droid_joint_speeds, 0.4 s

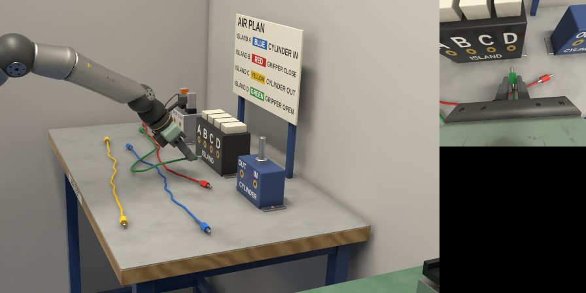R joints 30 53 43 80 -67 29 41, 790 -53 66, 63 -3 -78, -1 -100 3, 16. Torso joints 482. Camera 215 -1572 626, 38 87 -31, 92 -39 3

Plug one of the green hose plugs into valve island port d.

[-0.04, 0.11, 0.04, -0.20, 0.07, 0.09, -0.15, 1.00, 0.000]
